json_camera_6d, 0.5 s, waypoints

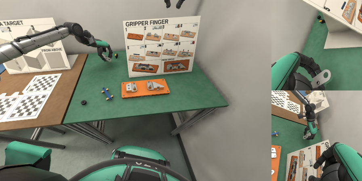R 127 -291 300, 2 60 80, -91 -32 27, 7, tips 16 31 125, 15 63 125, 6 43 74, -10 41 66, -21 39 59. L -189 -210 590, 0 57 82, -67 61 -42, 20, tips 16 -31 124, 24 -66 125, 7 -66 124, -10 -43 56, -22 -42 51. Base. Camera 421, -2 -60 -80
{"right": {"position": [0.127, -0.291, 0.300], "rotation": [-0.417, 0.732, -0.538, -0.909, -0.320, 0.269], "gripper": 0.007, "thumb": [0.016, 0.031, 0.125], "index": [0.015, 0.063, 0.125], "middle": [0.006, 0.043, 0.074], "ring": [-0.010, 0.041, 0.066], "little": [-0.021, 0.039, 0.059]}, "left": {"position": [-0.189, -0.210, 0.590], "rotation": [0.743, 0.551, -0.380, -0.669, 0.611, -0.422], "gripper": 0.020, "thumb": [0.016, -0.031, 0.124], "index": [0.024, -0.066, 0.125], "middle": [0.007, -0.066, 0.124], "ring": [-0.010, -0.043, 0.056], "little": [-0.022, -0.042, 0.051]}, "base": [0.000, 0.000, 0.000]}

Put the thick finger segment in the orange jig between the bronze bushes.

{"right": {"position": [0.127, -0.291, 0.300], "rotation": [-0.417, 0.732, -0.538, -0.909, -0.320, 0.269], "gripper": 0.007, "thumb": [0.016, 0.031, 0.125], "index": [0.015, 0.063, 0.125], "middle": [0.006, 0.043, 0.074], "ring": [-0.010, 0.041, 0.065], "little": [-0.021, 0.039, 0.059]}, "left": {"position": [-0.155, -0.162, 0.550], "rotation": [0.202, 0.806, -0.557, -0.979, 0.182, -0.091], "gripper": 0.005, "thumb": [0.019, -0.055, 0.115], "index": [0.022, -0.054, 0.121], "middle": [0.006, -0.054, 0.120], "ring": [-0.010, -0.043, 0.056], "little": [-0.021, -0.041, 0.052]}, "base": [0.000, 0.000, 0.000]}
